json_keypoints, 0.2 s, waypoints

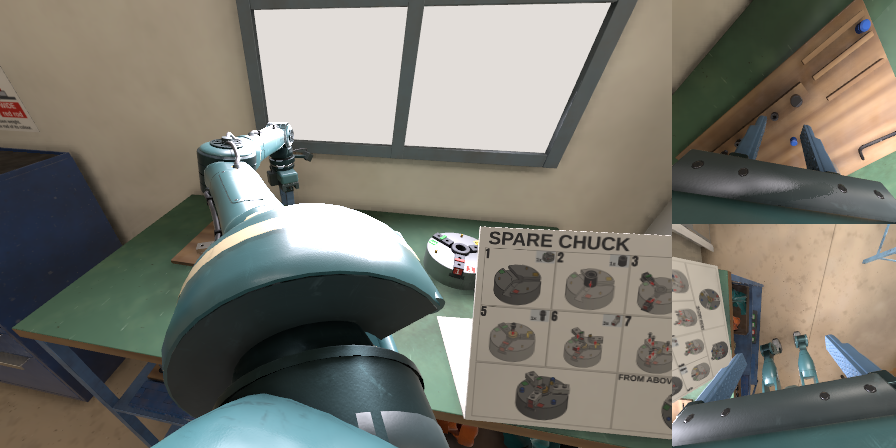R 475 -74 332, 0 0 -100, 0 -100 0, 110. L 29 811 84, 1 0 -100, 28 -96 0, 48. Base. Head 80 34. Camera 45 87 489, 15 82 -56, 98 -18 0
{"right": {"points": [474.7, -73.9, 452.5, 474.8, -8.8, 332.5, 474.8, -138.8, 332.4]}, "left": {"points": [27.5, 810.7, 204.4, 38.3, 778.2, 84.5, 19.2, 843.2, 84.3]}, "base": [0.0, 0.0, 0.000], "head": [1.391, 0.590]}

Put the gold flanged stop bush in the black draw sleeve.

{"right": {"points": [474.7, -73.8, 452.5, 474.8, -8.7, 332.5, 474.8, -138.7, 332.4]}, "left": {"points": [27.6, 810.7, 204.4, 38.5, 778.2, 84.5, 19.0, 843.2, 84.4]}, "base": [-5.3, 1.6, 0.007], "head": [1.389, 0.590]}
